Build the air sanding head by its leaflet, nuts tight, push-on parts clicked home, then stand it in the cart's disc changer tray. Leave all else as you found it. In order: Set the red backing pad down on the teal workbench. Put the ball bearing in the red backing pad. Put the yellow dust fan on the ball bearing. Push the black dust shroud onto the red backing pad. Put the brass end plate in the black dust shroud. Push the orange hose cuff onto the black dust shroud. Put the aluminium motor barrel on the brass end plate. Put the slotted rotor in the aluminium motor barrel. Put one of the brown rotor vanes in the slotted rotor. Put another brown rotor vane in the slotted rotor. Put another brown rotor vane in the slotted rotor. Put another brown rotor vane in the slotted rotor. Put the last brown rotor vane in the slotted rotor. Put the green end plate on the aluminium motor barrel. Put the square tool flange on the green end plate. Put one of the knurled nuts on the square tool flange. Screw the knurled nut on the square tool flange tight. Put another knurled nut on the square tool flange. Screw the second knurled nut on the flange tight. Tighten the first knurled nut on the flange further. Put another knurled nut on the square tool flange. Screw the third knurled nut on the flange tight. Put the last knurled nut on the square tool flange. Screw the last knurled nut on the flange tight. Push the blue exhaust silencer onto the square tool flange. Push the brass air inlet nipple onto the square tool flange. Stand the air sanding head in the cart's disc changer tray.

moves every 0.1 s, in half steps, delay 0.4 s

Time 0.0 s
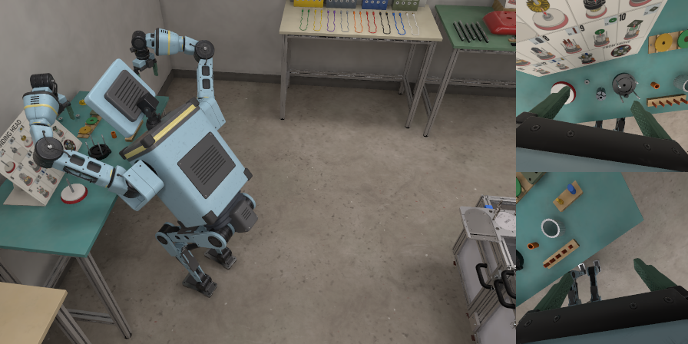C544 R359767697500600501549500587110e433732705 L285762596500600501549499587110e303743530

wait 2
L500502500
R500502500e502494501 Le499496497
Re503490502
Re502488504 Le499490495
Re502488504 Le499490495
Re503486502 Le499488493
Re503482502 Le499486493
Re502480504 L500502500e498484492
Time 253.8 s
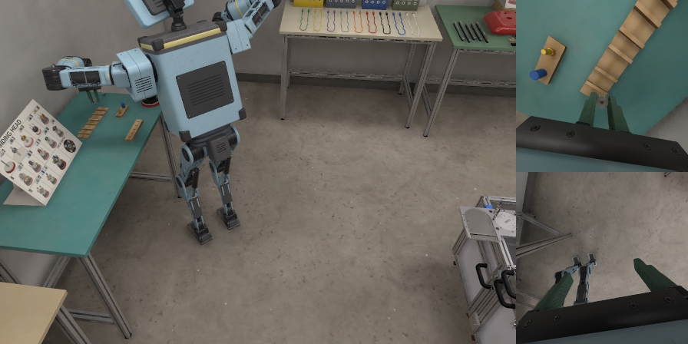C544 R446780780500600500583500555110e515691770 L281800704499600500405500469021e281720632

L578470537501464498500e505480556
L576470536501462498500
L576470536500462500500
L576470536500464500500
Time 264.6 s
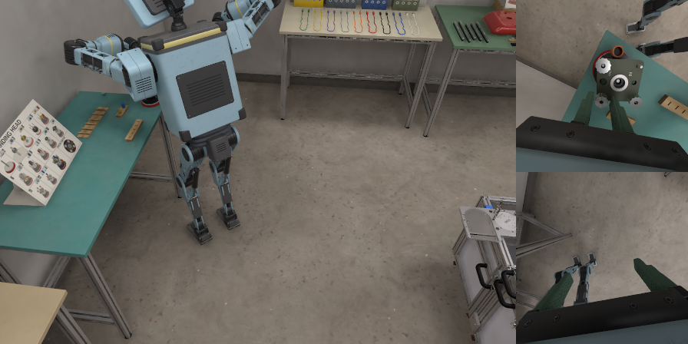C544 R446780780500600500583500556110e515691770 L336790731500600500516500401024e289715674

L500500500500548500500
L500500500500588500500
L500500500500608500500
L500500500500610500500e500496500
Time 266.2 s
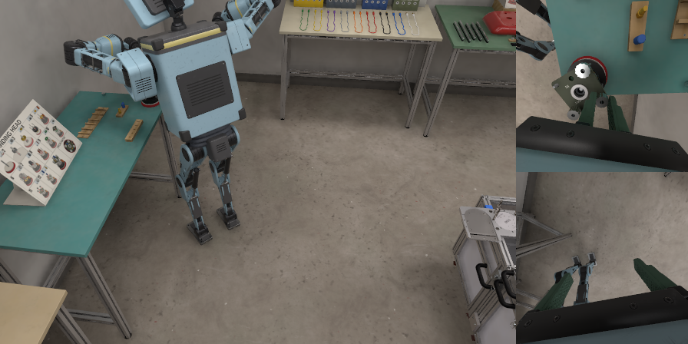C544 R446780780500600500583500556110e515691770 L335790732500600501411500545021e289716674

L500500500500568500500
L500500500500594500500
L503500499500608500500e500496500
L503500499500612500500
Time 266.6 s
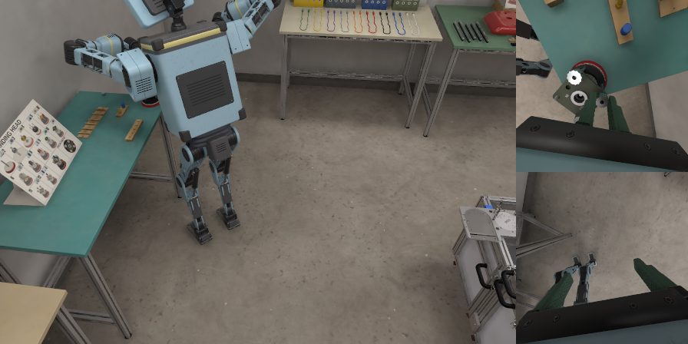C544 R446780780500600500583500556110e515691770 L336790732500600500427500569021e289716674

L503500499498612499500
L501500498498610499500
L501500498498612499500e502496501
L501500498498614499500
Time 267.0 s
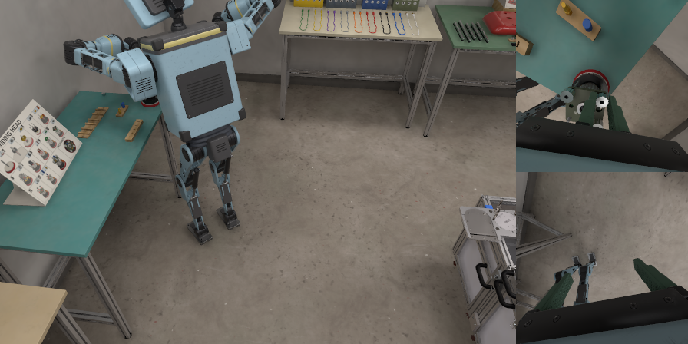C544 R446780780500600500583500556110e515692770 L336790732500600500495499600021e289715674

L501500498500612500500
L501500498500612500500
L501500498500610500500e500496500
L501500498500610500500
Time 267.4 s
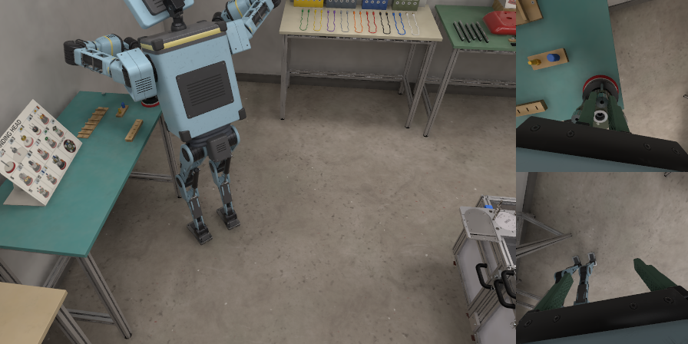C544 R446780780500600500583500556110e515691770 L335790732500600500570500571021e289715674

L501500498499612502500
L501500498500606500500
L501500498500566500500
L501500498499524502500
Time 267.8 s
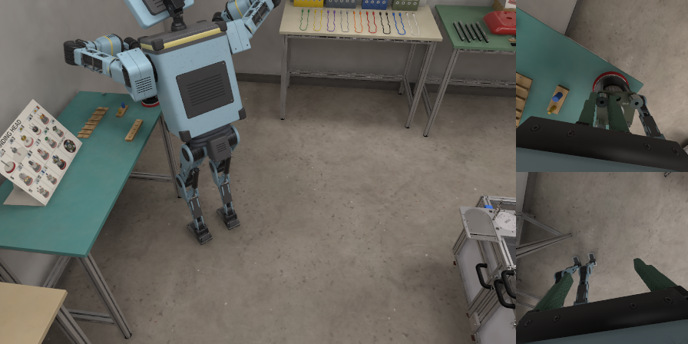C544 R446780780500600500583500555110e515691770 L336790732500600501600500497021e289716674

hold
hold
L501500498500498500510
L501500498500498500508
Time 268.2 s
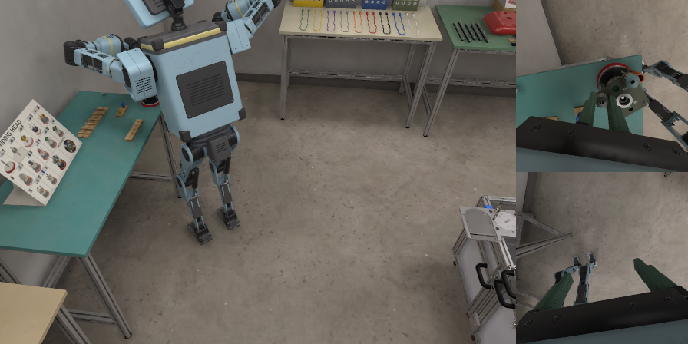C544 R446780780500600500583500556110e515691770 L336790732500600501586500449021e289716674

hold
hold
L499500502500492500500
L499500502500454500500e502492501
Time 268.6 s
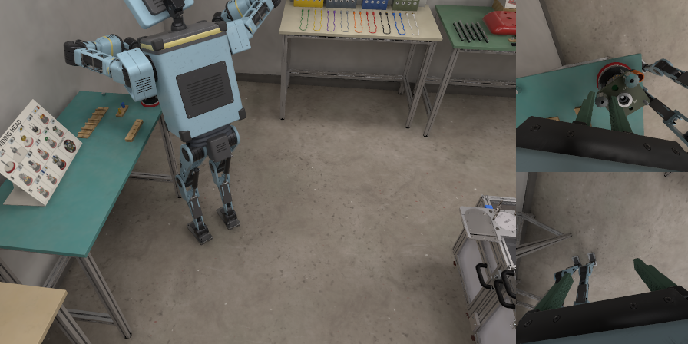C544 R446780780500600500583500556110e515691770 L336790731500600500586500449031e289716674

L500500500500412500500
L500498500500392500500
L500502500500390500500e501500503
L498500499500388500500
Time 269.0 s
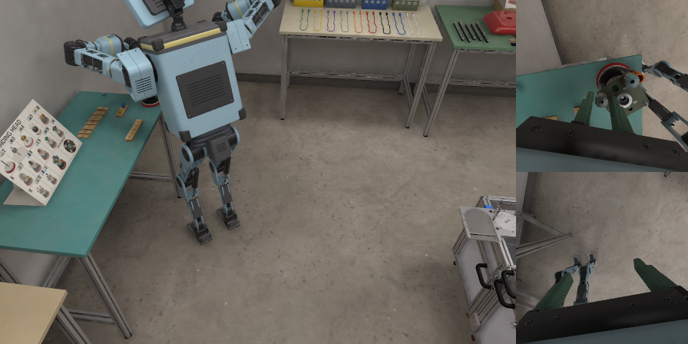C544 R446780780500600500583500556110e515691770 L336790732500600500592500461029e289716674

L500500500500388500500
L500500500500390500500e500498500
L500500500500388500500
L500500500500388500500
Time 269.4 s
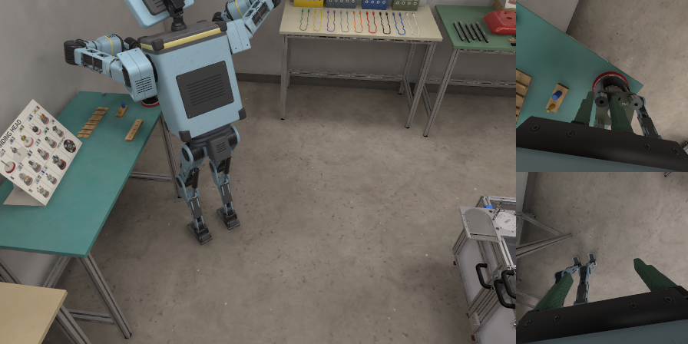C544 R446780780500600500583500555110e515691770 L336790731500600500591500541029e289716674

L500500500500388500500
L500500500500388500500e500496500
L500500500502390501500
L500500500502390501500
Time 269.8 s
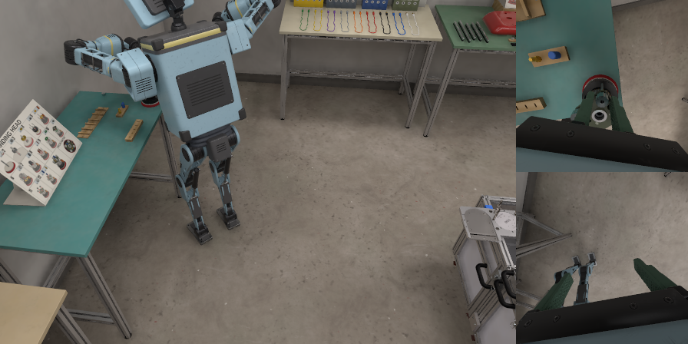C544 R446780780500600500583500556110e515691770 L336790732500600500531500595029e289716674

L500500500500388500500e500500500
L500500500500388500500
L500500500500388500500
L500500500500390500500e500498500
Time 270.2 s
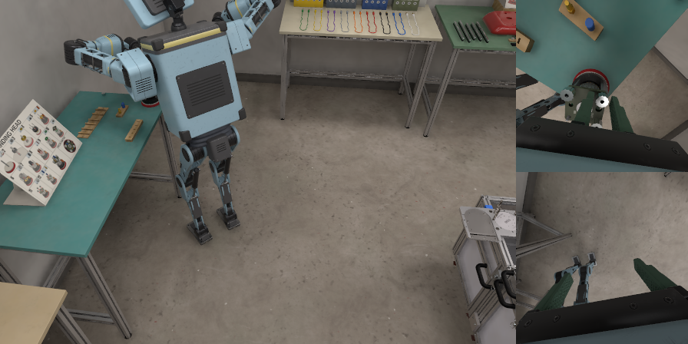C544 R446780780500600500583500556110e515691770 L336790732500600500452500587029e289716674

L500500500500388500500
L500500500500388500500
L500500500500388500500e500500500
L500500500502388501500
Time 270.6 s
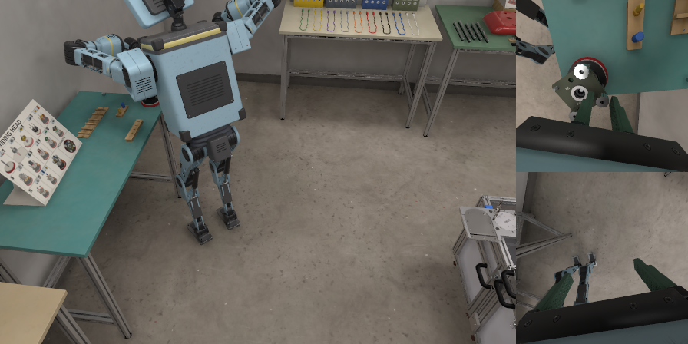C544 R446780780500600500583500556110e515691770 L336790731500600500403500523029e289716674

L500500500500390500500
L500500500500390500500e502498501
L500500500500388500500
L500500500500388500500
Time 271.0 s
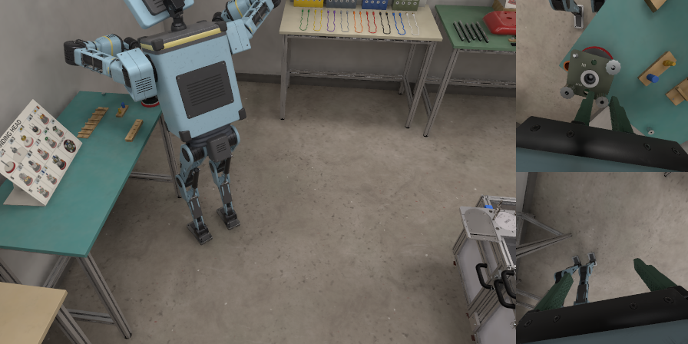C544 R446780780500600500583500556110e515691770 L336790732500600500418500443029e289716674

L500502500500396500500e501500503
L499498502500436500500
L500498500500476500500
hold
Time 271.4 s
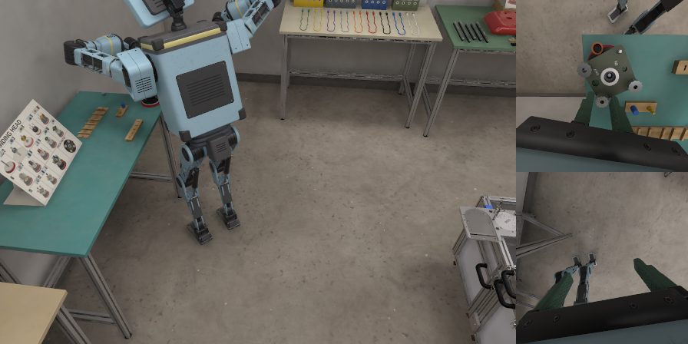C544 R446780780500600500583500556110e515691770 L336790731500600500487500401029e289716674

L500500500500500500471
hold
hold
hold
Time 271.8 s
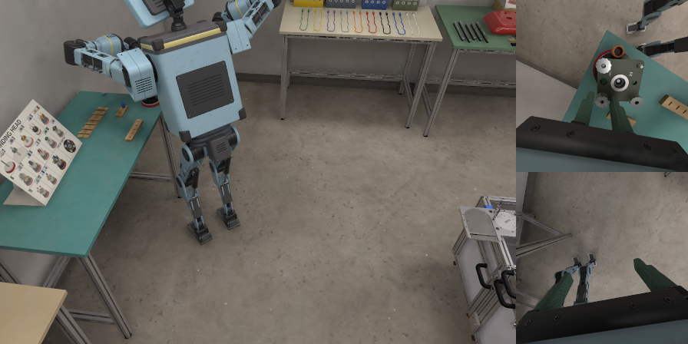C544 R446780780500600500583500556110e515691770 L336790732500600500516500401029e289716674

L501502498500508500500
L501502498500546500500
L500502500500588500500
L500502500500608500500e500498500
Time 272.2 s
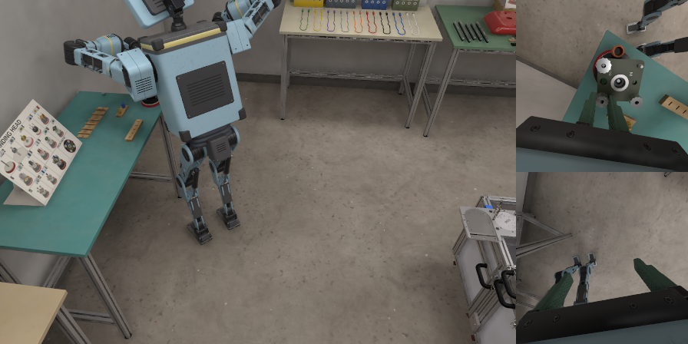C544 R446780780500600500583500556110e515691770 L336790732500600500516500401021e289716674

L500502500500612500500
L500502500499612502500
L501502498500612500500
L501502498500612500500e502496501
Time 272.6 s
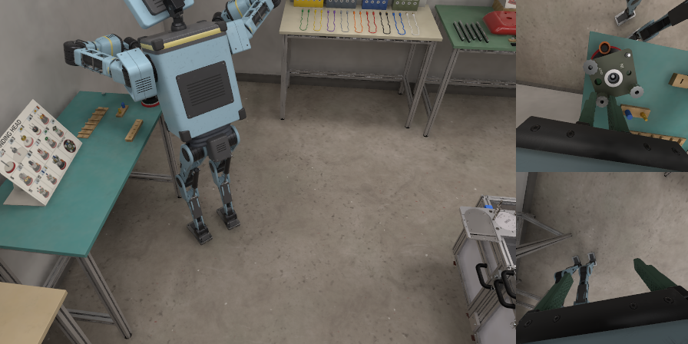C544 R446780780500600500583500556110e515691770 L336790732500600501463501407020e289716674

L500502500500612500500
L500502500500612500500
L500502500500612500500
L500502500500612500500e501498503
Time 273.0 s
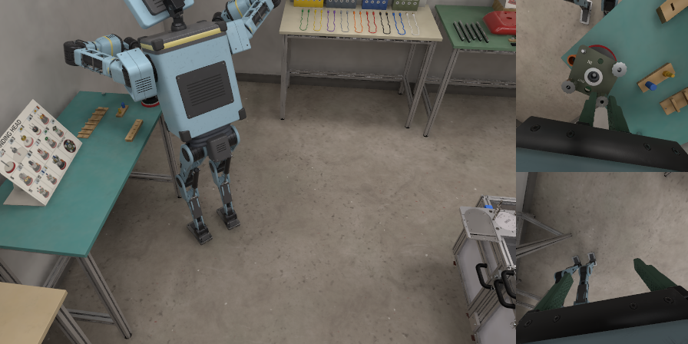C544 R446780780500600500583500556110e515691770 L336790732500600500406500465020e289716674

L501502498500612500500
L501502498500610500500
L500502500500612500500
L500502500500612500500e504496505
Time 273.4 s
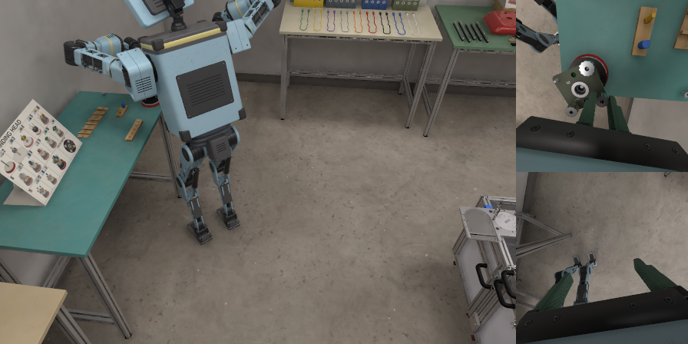C544 R446780780500600500583500556110e515691770 L336790732500600500411500546020e289716674

L500502500500612500500
L500502500500612500500
L501502498500612500500
L501502498500612500500e500498500
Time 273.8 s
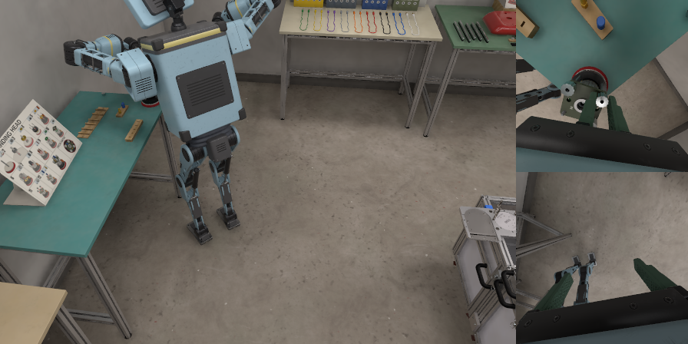C544 R446780780500600500583500556110e515691770 L336790732500600500474500596020e289716674

L500502500500610500500
L500502500500612500500
L501502498500612500500
L501502498500612500500e500496500
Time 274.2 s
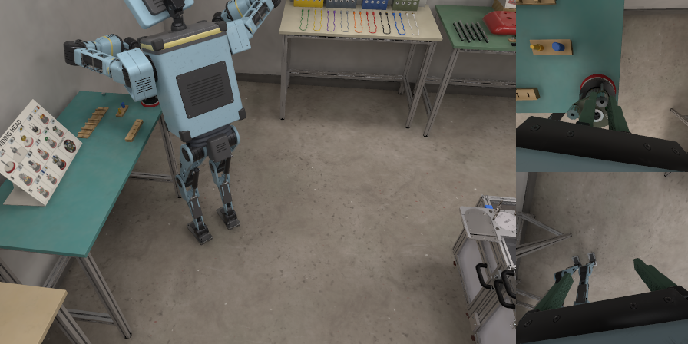C544 R446780780500600500583500555110e515691770 L336790732500600500553500585020e289716674

L500502500500612500500
L500502500500614500500
L501502498500604500500
L501502498500564500500
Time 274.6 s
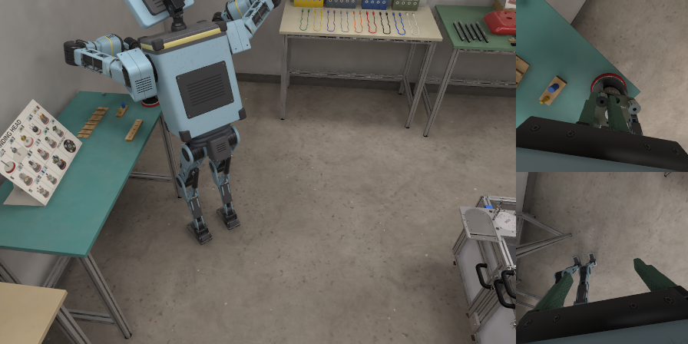C544 R446780780500600500583500556110e515691770 L336790732500600500598500518020e289716674

L500502500500524500500
hold
L500502500500500500500
hold
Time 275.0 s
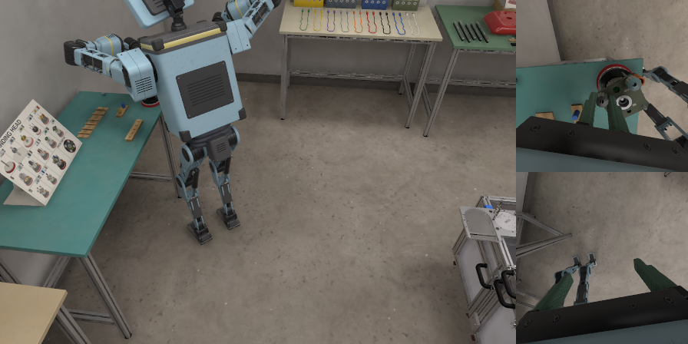C544 R446780780500600500583500556110e515691770 L336790732500600500587500451020e289716674

L501502498500500500510
L501502498500500500509
hold
L499498502
L499498502500490500500
